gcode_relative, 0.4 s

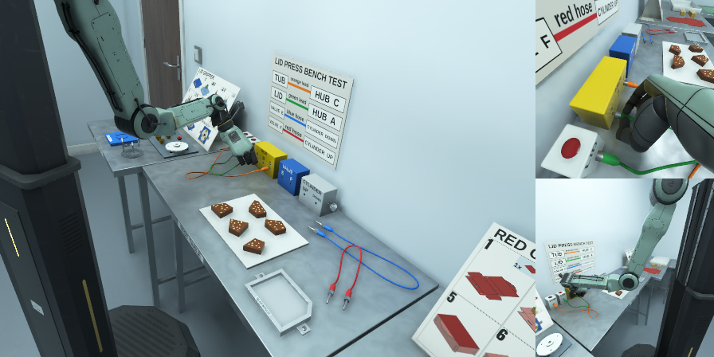R 607 -165 32, 48 -11 -87, -51 -84 -17, 0, tips 22 41 128, 25 67 131, 8 54 76, -14 51 68. Base. Camera -461 -766 641, 79 38 -49, 48 -88 8

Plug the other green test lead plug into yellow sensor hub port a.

G91 G1 X5.4 Y-2.7 Z1.6 A0.0 B0.0 C0.0 S0.0
M100 (thumb) 2.8 16.3 -12.0
M100 (index) 4.2 -15.4 -12.8
M100 (middle) 0.0 0.0 1.0
M100 (ring) 0.0 -0.3 1.0
